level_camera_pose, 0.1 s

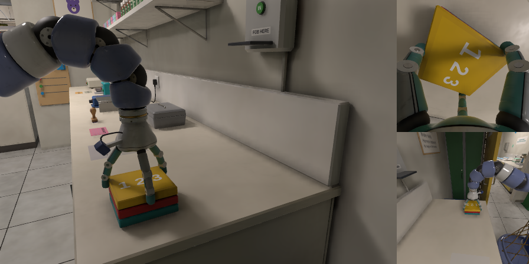R -141 285 554, 1 100 0, -46 0 89, 142, tips 0 -77 147, 71 40 146, -69 38 146. Camera 339, -1 29 96, 100 2 0
R465571389501600500454500589142t500500500i500500500m500500500

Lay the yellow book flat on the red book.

R465572389501600500454501589108t500505501i488496504m512495503
